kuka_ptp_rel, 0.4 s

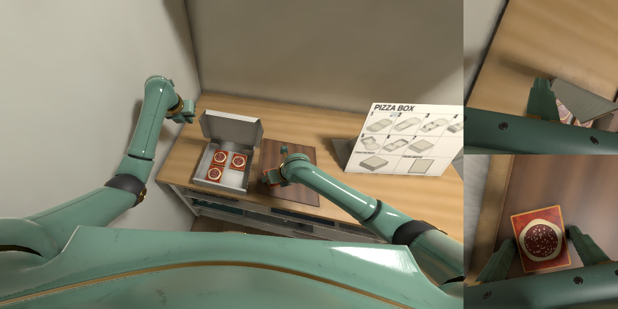R joints 23 36 -55 107 53 -90 63, 389 -162 903, 29 10 -95, 31 -95 0, 81. L joints 34 10 -12 90 58 -117 56, 562 204 1052, 39 -13 -91, 1 -99 15, 0. Torso joints 488. Base. Camera 96 4 1513, 55 3 -83, 5 -100 0

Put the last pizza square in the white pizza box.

R: PTP_REL {A1 0.08, A2 -0.03, A3 0.04, A4 -0.01, A5 0.17, A6 -0.12, A7 0.01}
R: GRIP(78.9)
L: GRIP(0.4)
